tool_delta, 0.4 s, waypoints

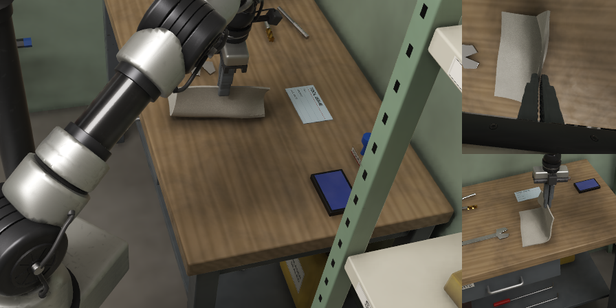R 70 937 1095, -3 99 13, 18 14 -97, 4. Camera 1868, 7 72 69, 100 -9 0

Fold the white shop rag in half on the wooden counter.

R500584488497499500496
